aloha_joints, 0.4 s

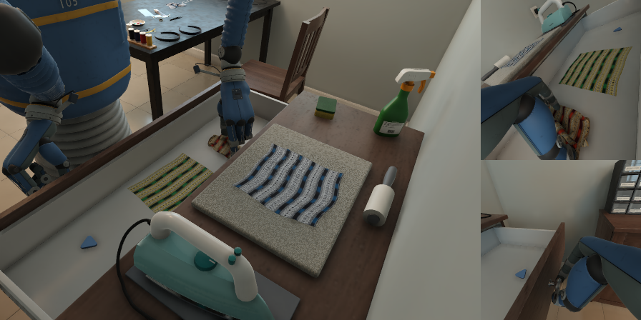R joints 82 7 26 133 52 99 70, 348 -310 44, 53 -4 -85, -6 -100 1, 12, tips 25 41 199, 32 86 199, 11 72 101, -19 69 90. L joints 107 20 10 111 -35 29 -26, 570 219 24, 1 0 -100, -76 65 -1, 74, tips 26 -5 198, 27 -140 200, 11 -70 120, -18 -65 107. Torso joints 311. Camera 1048 -559 730, -36 66 -65, 84 54 8
[1.867, 0.349, 0.176, 1.931, -0.605, 0.515, -0.446, 0.48, 0.026, -0.005, 0.198, 0.027, -0.140, 0.200, 0.011, -0.070, 0.120, -0.018, -0.065, 0.107, 1.433, 0.123, 0.454, 2.327, 0.907, 1.735, 1.228, 0.08, 0.025, 0.041, 0.199, 0.032, 0.086, 0.199, 0.011, 0.072, 0.101, -0.019, 0.069, 0.090, 0.311]

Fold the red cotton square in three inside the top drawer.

[1.863, 0.334, 0.158, 1.960, -0.552, 0.565, -0.451, 0.51, 0.027, -0.003, 0.198, 0.027, -0.147, 0.200, 0.011, -0.070, 0.119, -0.018, -0.065, 0.107, 1.436, 0.124, 0.454, 2.333, 0.905, 1.738, 1.230, 0.00, 0.031, 0.073, 0.190, 0.036, 0.053, 0.184, 0.011, 0.072, 0.101, -0.019, 0.069, 0.089, 0.311]
